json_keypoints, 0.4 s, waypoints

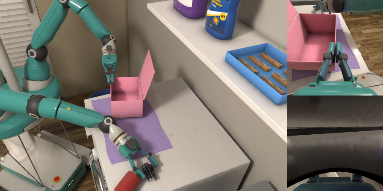R 876 -150 873, 88 -28 -38, 31 95 0, 58. L 548 152 977, 47 -79 -40, -85 -52 1, 2. Camera 1069 -619 1665, -31 69 -65, 91 41 0
{"right": {"points": [770.3, -116.4, 918.1, 864.2, -187.3, 872.6, 887.9, -113.4, 872.7]}, "left": {"points": [490.9, 245.9, 1024.4, 538.2, 145.8, 976.8, 557.3, 157.4, 976.6]}}

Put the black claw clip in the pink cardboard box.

{"right": {"points": [770.1, -116.2, 918.0, 870.6, -167.5, 873.3, 881.6, -133.3, 873.2]}, "left": {"points": [490.7, 245.8, 1024.5, 539.2, 146.2, 977.3, 556.4, 156.7, 977.2]}}
